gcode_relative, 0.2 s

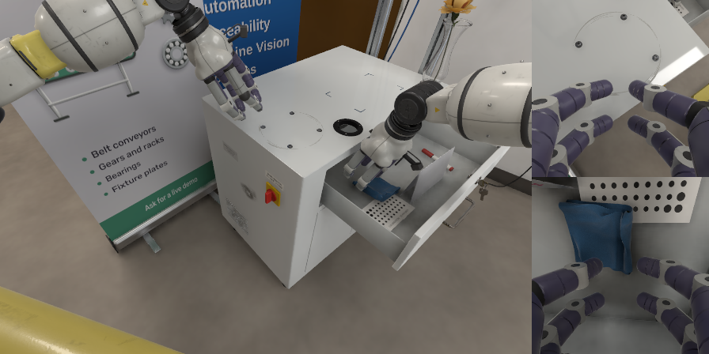R 903 -107 724, 23 16 -96, -81 57 -10, 48, tips 29 -37 234, 29 36 234, -29 37 233, -29 -37 234. L 848 288 951, 17 -47 -87, -94 -35 1, 22, tips 30 24 234, 29 -24 235, -29 -24 235, -29 24 235. Camera 149 23 1397, 67 20 -71, 29 -96 0

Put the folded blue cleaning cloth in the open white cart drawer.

T1 G91 G1 X-6.9 Y-8.2 Z2.8 A-5.6 B-0.8 C-0.9 S48.9
T1 M100 (thumb) 0.0 -3.4 0.9
T1 M100 (index) 0.0 3.5 1.4
T1 M100 (middle) 0.0 1.9 1.1
T1 M100 (ring) 0.0 -3.9 1.4
T2 G91 G1 X0.0 Y0.0 Z0.0 A0.0 B0.0 C0.0 S22.2
